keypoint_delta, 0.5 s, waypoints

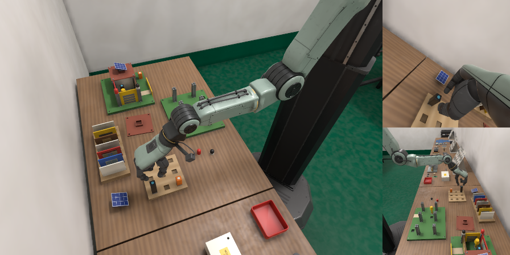R -125 765 450, 0 100 0, -96 0 -27, 16, tips 20 32 149, 20 81 150, 8 52 89, -13 49 80. Base. Camera 1675, 1 75 66, 100 -1 0

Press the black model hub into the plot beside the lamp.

R496508491495501496504500499t500500500i500500500m500500499r500500500 B500500500
